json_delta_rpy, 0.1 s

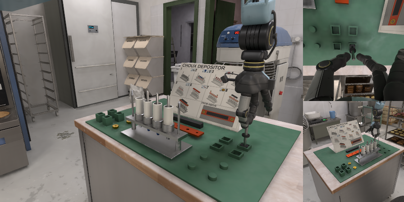R 679 -173 1019, 6 -1 -100, 98 -19 6, 16, tips 0 -21 176, 30 124 157, 0 19 178, -30 124 157. Camera -15 -260 1277, 78 56 -28, 58 -82 -2

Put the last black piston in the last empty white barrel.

{"arm": {"grip": 0.04, "thumb": {"thumb_x": 0.0, "thumb_y": 1.8, "thumb_z": 0.0}, "middle": {"middle_x": 0.0, "middle_y": -2.9, "middle_z": 0.0}}}
